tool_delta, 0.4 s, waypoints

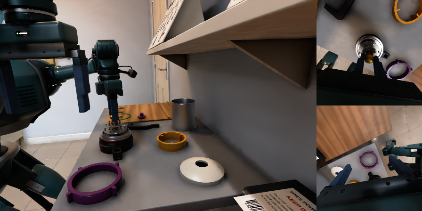R -183 65 287, -1 100 0, -100 -1 5, 110. L -155 175 577, 0 100 0, 45 0 -89, 25. Base. Camera 286, -1 25 97, 100 4 0

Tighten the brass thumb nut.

R500500500 L500500501500500520475
